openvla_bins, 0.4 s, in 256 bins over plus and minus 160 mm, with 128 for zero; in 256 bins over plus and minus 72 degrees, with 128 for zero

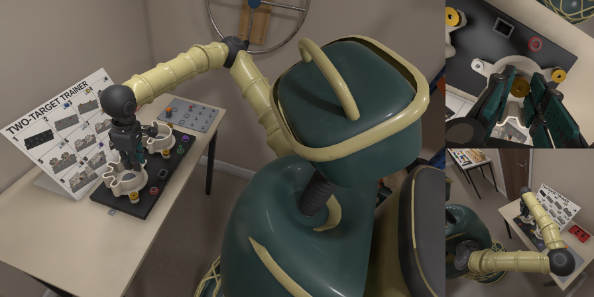R -287 44 761, -10 71 70, -11 69 -71, 24. Base. Camera 737, 9 -70 -70

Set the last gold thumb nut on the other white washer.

124 96 165 132 97 97 0 128 128 128
